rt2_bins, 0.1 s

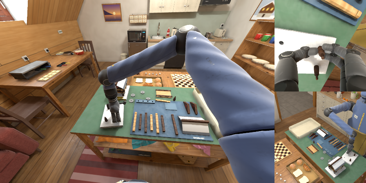R 540 156 861, -12 -3 -99, -97 -23 12, 8, tips 0 -17 159, 15 14 160, -15 13 160. Base. Camera 142 -27 1478, 76 5 -65, 4 -100 -2

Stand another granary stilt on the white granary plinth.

0 128 128 126 128 128 128 255 128 128 128 128 128 128 128 128 128 128 128 128
